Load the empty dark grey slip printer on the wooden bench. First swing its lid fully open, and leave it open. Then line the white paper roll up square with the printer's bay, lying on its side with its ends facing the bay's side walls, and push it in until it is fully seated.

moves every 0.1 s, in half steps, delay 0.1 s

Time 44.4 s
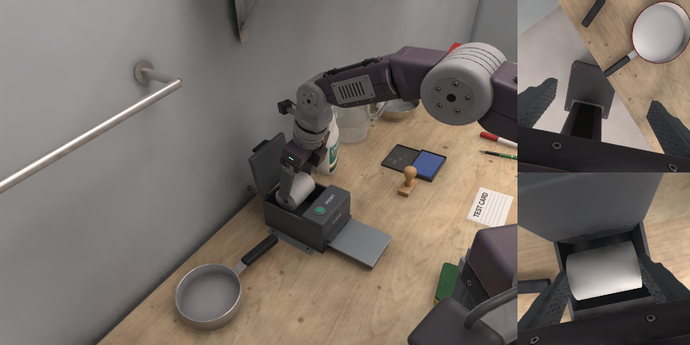C540 R505657425479596517564500577080e564571372 L533583275500600500490500600110e590527248

R503506497
R503506497
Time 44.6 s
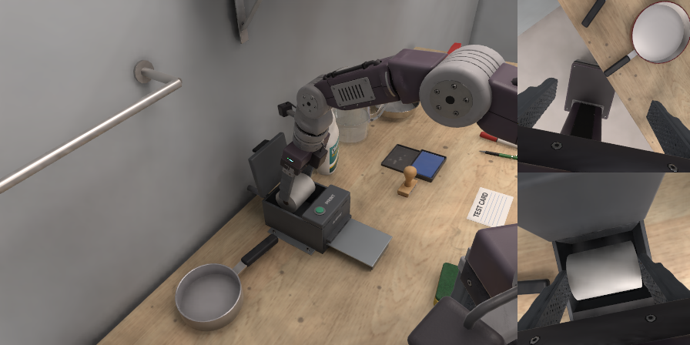C540 R505659425479596517564500577080e563571372 L533583275500600500490500600110e590527248

R503506497
R503506497
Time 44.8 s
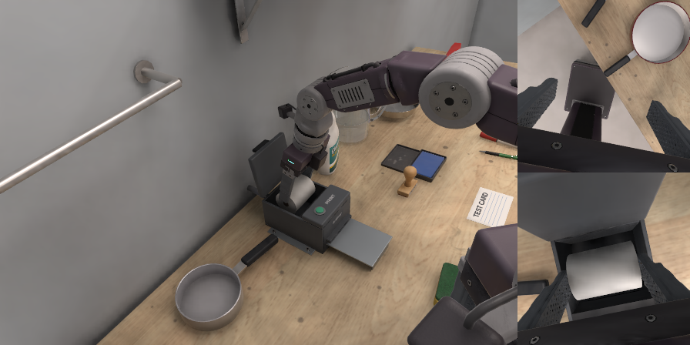C540 R505660425479596517564500577080e563572373 L533583275500600500490500600110e590527248

R503508497
R503508497
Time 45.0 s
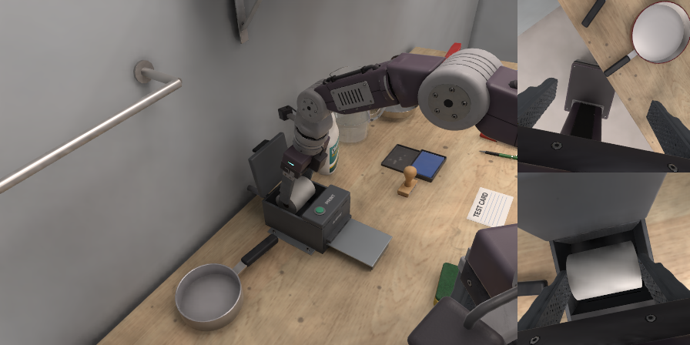C540 R505661425479596517564500577080e563573373 L533583275500600500490500600110e590527248

R503508497
R501506499
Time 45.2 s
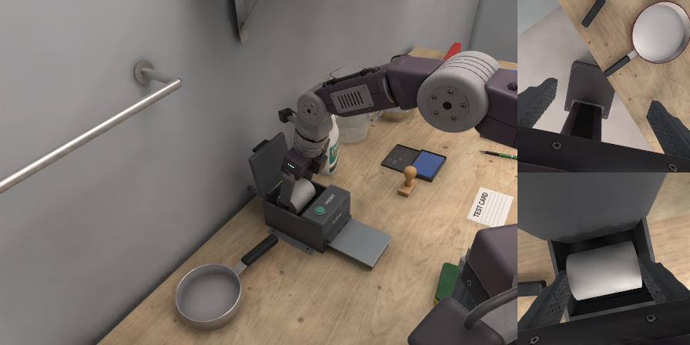C540 R505662425479596517564500577080e563574373 L533583275500600500490500600110e590527248

R501506499
R503508497
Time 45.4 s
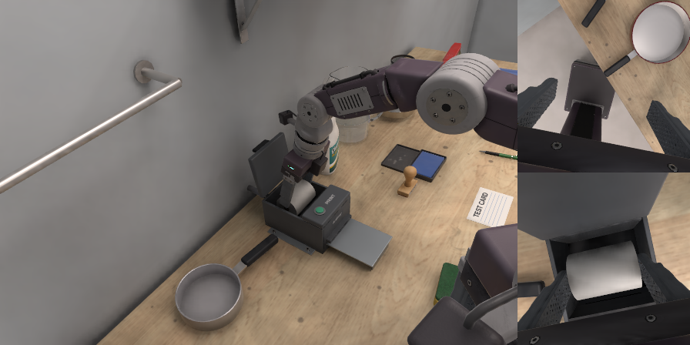C540 R505664425479596517564500577080e563575373 L533583275500600500490500600110e590527248

R504508496
R503508497
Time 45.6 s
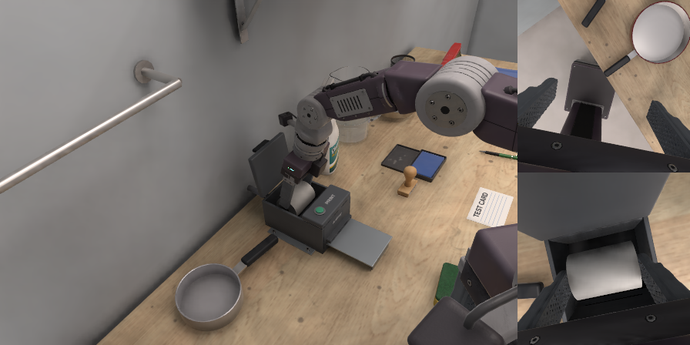C540 R505665425479596517564500577080e563575373 L533583275500600500490500600110e590527248

R503508497
R503508497
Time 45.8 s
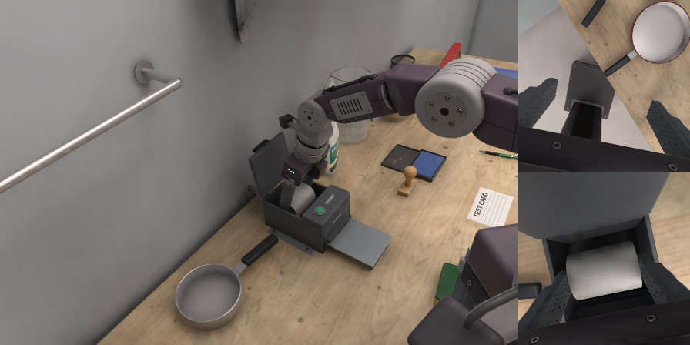C540 R505666425479596517564500577080e563577373 L533583275500600500490500600110e590527248

R503508497
R503506497
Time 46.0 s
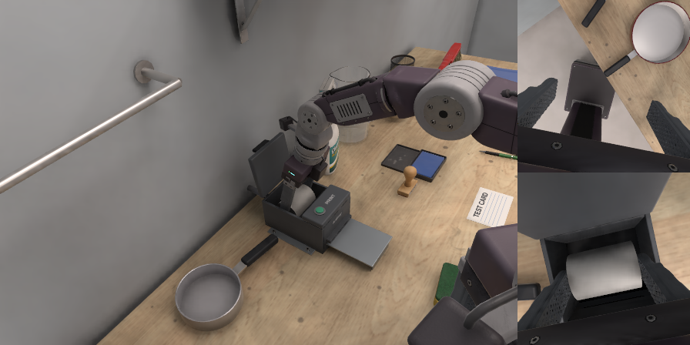C540 R505668425479596517564500577080e563578373 L533583275500600500490500600110e590527248

R503504497
R503502497
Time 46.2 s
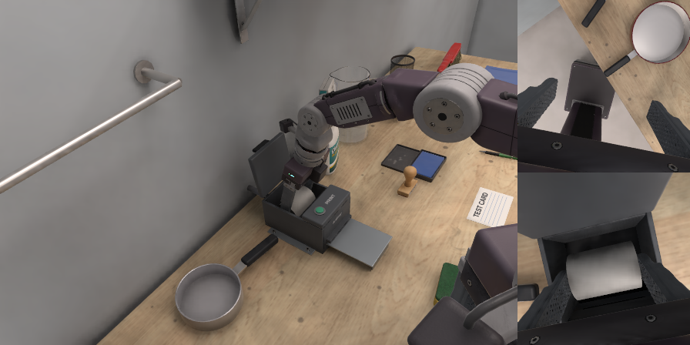C540 R505669425479596517564500577080e562578373 L533583275500600500490500600110e590527248

R503500497
R503500497
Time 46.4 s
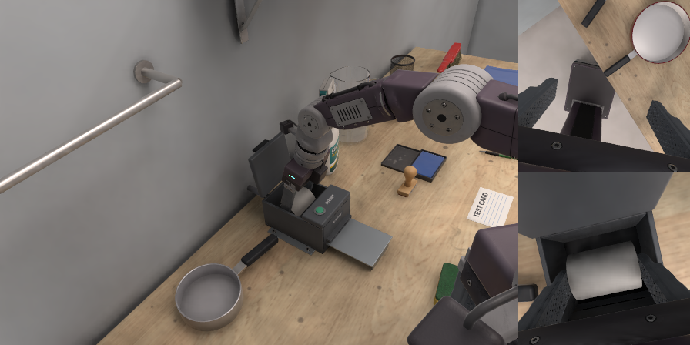C540 R505669425479596517564500577080e562579373 L533583275500600500490500600110e590527248

R504502499
hold
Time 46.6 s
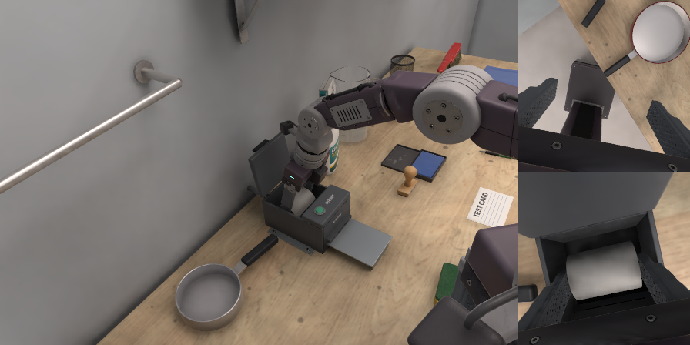C540 R505670425479596517564500577080e562579373 L533583275500600500490500600110e590527248

R503500497
R503500497
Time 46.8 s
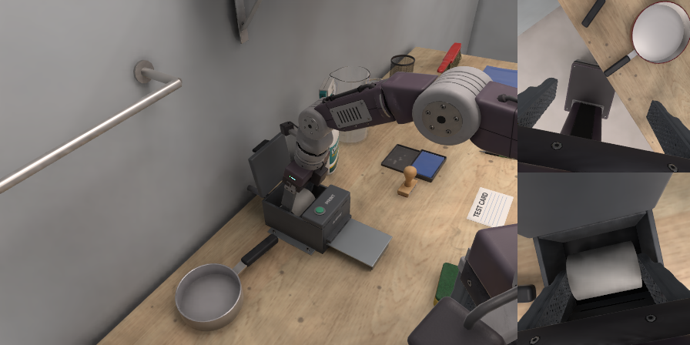C540 R505671425479596517564500577080e562579373 L533583275500600500490500600110e590527248

R503500497
R503500497
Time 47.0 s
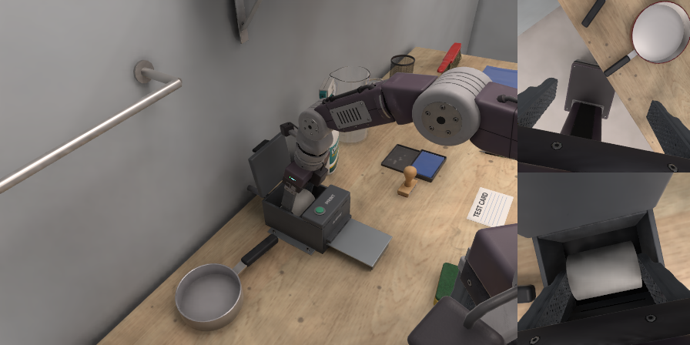C540 R505671425479596517564500577080e562580373 L533583275500600500490500600110e590527248

R503500497
R501500499
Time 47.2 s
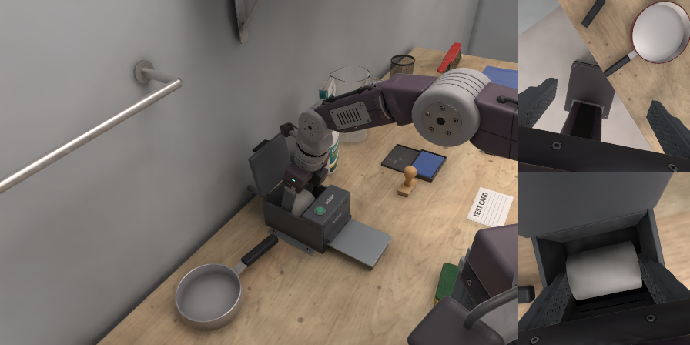C540 R505672425479596517564500577080e562580374 L533583275500600500490500600110e590527248

R501500499
R503500497
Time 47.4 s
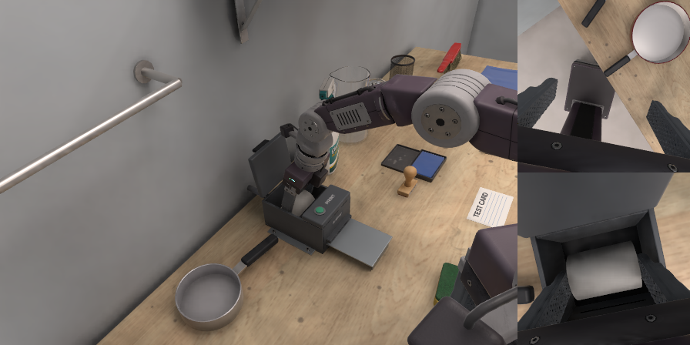C540 R505672425479596517564500577080e562581374 L533583275500600500490500600110e590527248

R503502497
R503504497
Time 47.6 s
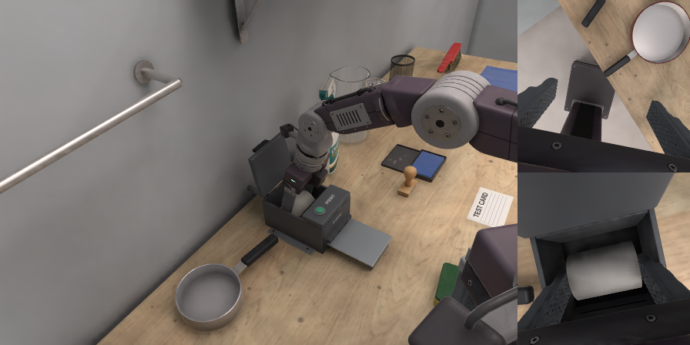C540 R505672425479596517563500577080e562581374 L533583275500600500490500600110e590527248

R503506497
hold
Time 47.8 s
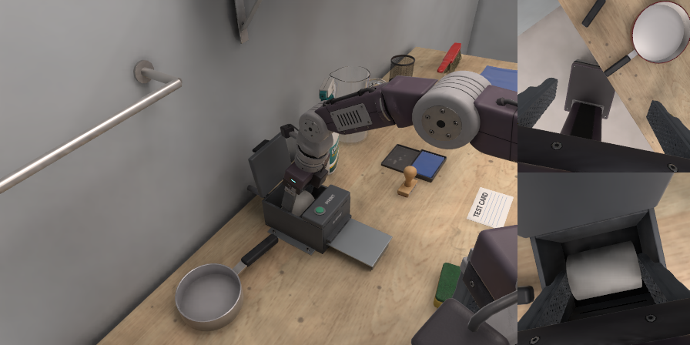C540 R505672425479596517563500577080e562581374 L533583275500600500490500600110e589527248

R501498499500500500500
hold
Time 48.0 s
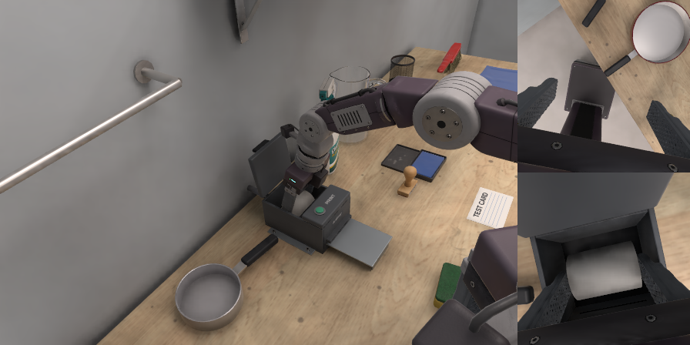C540 R505672425479596517564500577080e562581374 L533583275500600500490500600110e589527248

hold
hold
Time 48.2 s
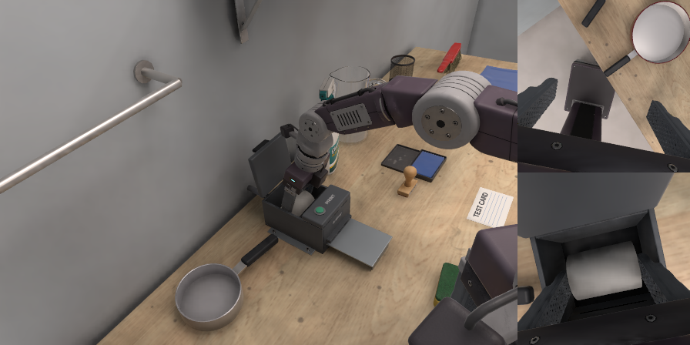C540 R505672425479596517564500577080e562581374 L533583275500600500490500600110e589527248

hold
hold
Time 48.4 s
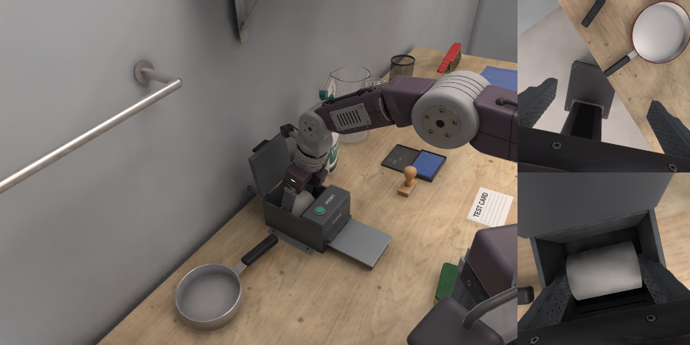C540 R505672425479596517564500577080e562581374 L533583275500600500490500600110e589527248

R503498497500500500514
R503498497500500500505
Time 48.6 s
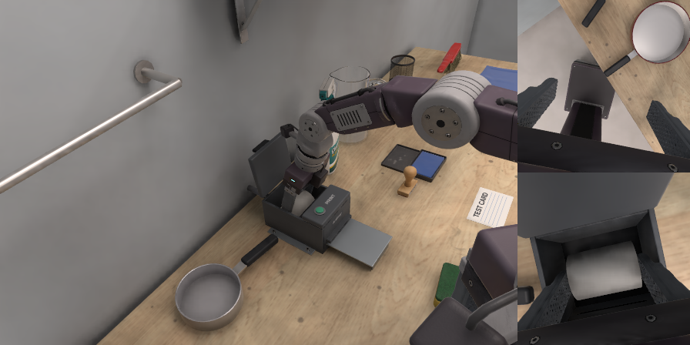C540 R505672425479596517563500577080e562581374 L533583275500600500490500600110e589527248

hold
R503498497500500500497
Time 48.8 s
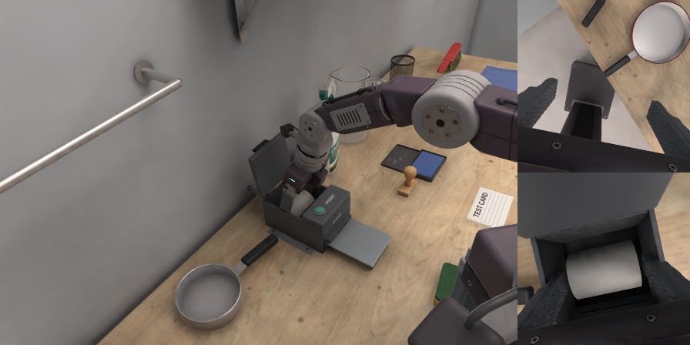C540 R505672425479596517564500577085e562581374 L533583275500600500490500600110e589527248

R503498497
hold
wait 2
